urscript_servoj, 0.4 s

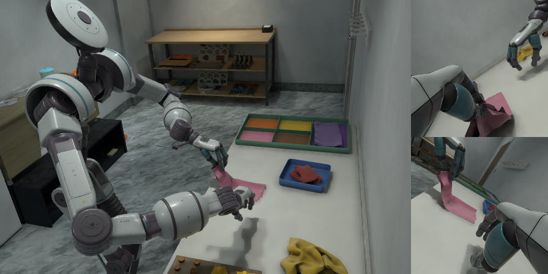R joints 57 46 -58 94 96 -43 -48, 679 -108 66, 9 28 -96, 33 90 29, 41, tips 22 28 153, 30 89 154, 6 89 154. L joints 41 56 -62 135 -10 -64 72, 550 133 122, 41 -7 -91, -89 16 -42, 0, tips 23 -50 154, 31 -66 156, 6 -61 155. Torso joints 531. Base. Camera 842 -1306 1024, -21 87 -45, 98 20 -7
servoj([0.9869, 0.8066, -1.0037, 1.6431, 1.6700, -0.7522, -0.8414]) # right
rq_move(168) # right
set_thumb([0.022, 0.028, 0.153]) # right
set_index([0.030, 0.089, 0.154]) # right
set_middle([0.006, 0.089, 0.154]) # right
servoj([0.7149, 0.9813, -1.0818, 2.3520, -0.1711, -1.1150, 1.2638]) # left
rq_move(255) # left
set_thumb([0.023, -0.050, 0.154]) # left
set_index([0.031, -0.066, 0.156]) # left
set_middle([0.006, -0.061, 0.155]) # left
set_torso([0.531])
set_base([0.000, 0.000, 0.0000])

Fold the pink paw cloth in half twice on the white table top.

servoj([0.9740, 0.7981, -0.9783, 1.6195, 1.7131, -0.7484, -0.9000]) # right
rq_move(167) # right
set_index([0.030, 0.088, 0.154]) # right
servoj([0.8216, 0.9554, -1.0576, 2.3398, 0.0122, -1.1671, 1.1846]) # left
set_thumb([0.026, -0.085, 0.139]) # left
set_index([0.028, -0.041, 0.145]) # left
set_middle([0.007, -0.051, 0.149]) # left
set_base([0.000, 0.000, -0.0003])
